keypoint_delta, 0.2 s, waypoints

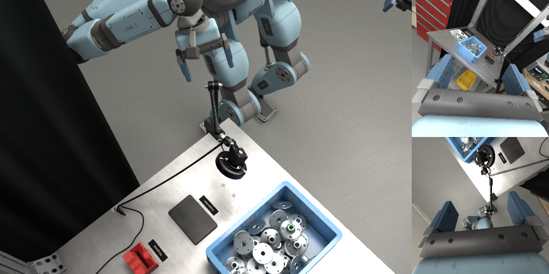R -36 773 613, 24 90 -36, -96 17 -23, 94. L 502 855 835, -45 7 -89, -85 -34 40, 94. Camera 1257, -5 88 48, 100 5 0

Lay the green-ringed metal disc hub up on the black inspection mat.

R500479500 L500478500500500500500500500
